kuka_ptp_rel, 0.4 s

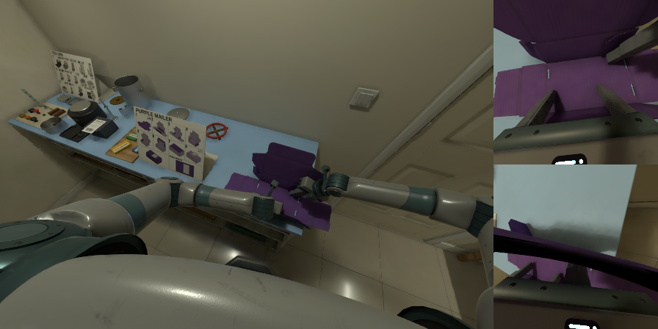R joints 60 45 -102 108 51 -38 86, 527 -132 21, 21 43 -88, -12 -88 -46, 0. L joints 37 18 -87 114 8 -91 80, 468 -16 19, 50 -8 -86, -16 -99 0, 104. Torso joints 869. Base. Head 12 54. Camera 125 15 765, 57 12 -81, 21 -98 0

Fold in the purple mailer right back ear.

R: PTP_REL {A1 -0.73, A2 4.63, A3 -2.14, A4 7.36, A5 -1.14, A6 -1.38, A7 1.87}
L: PTP_REL {A1 0.01, A2 0.00, A3 0.00, A4 0.09, A5 -0.01, A6 -0.08, A7 0.01}
L: GRIP(103.9)
